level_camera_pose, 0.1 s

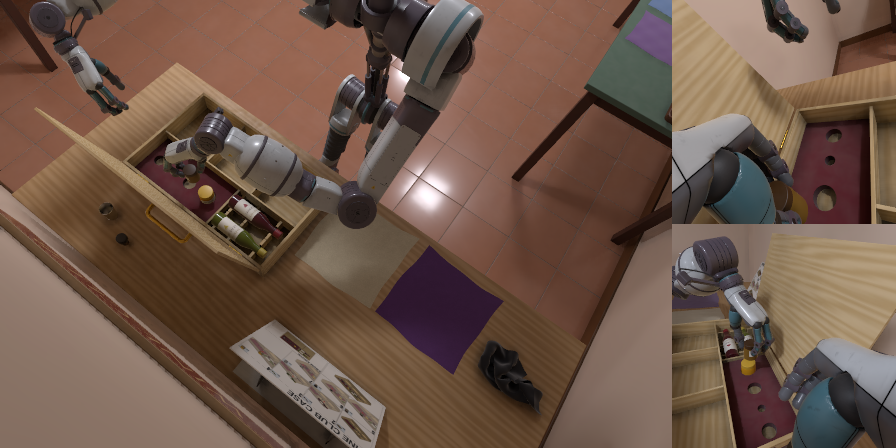R -571 1113 888, 41 91 10, 23 0 -97, 60, tips 21 18 153, 30 98 155, 6 98 155. L -358 1210 699, 1 100 0, 100 -1 3, 29, tips 22 -32 153, 30 -79 154, 6 -83 155. Base. Camera 2197, 7 91 40, 100 -8 0
R357778472541591510523500403060t500500500i500500500m500500500 L410803425501600500600499503029t500500500i500500500m500500500 B500500500

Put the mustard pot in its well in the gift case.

Rm500499500 L405807429501600500600499503014t500484496i499510497m500507498
